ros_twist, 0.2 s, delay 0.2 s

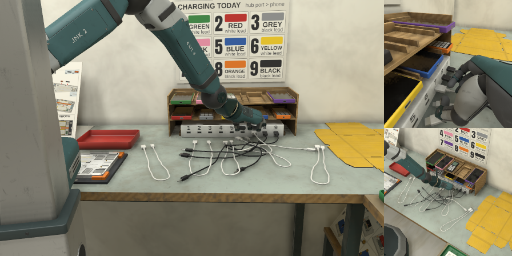R 405 -601 856, 62 -15 -77, -22 -98 2, 11, tips 17 29 107, 17 65 108, 6 44 70. Base. Camera -589 -264 1178, 95 -14 -29, -15 -99 -3

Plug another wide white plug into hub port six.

twist: {linear: {x: -0.034, y: 0.084, z: -0.006}, angular: {x: 0.02, y: -0.03, z: -0.02}}
gripper: {position: 0.011}
thumb: {thumb_x: 0.000, thumb_y: 0.000, thumb_z: 0.000}
index: {index_x: 0.000, index_y: 0.000, index_z: 0.000}
middle: {middle_x: 0.000, middle_y: 0.000, middle_z: 0.000}
cmd_vel: {linear: {x: 0.000, y: 0.000}, angular: {z: 0.00}}
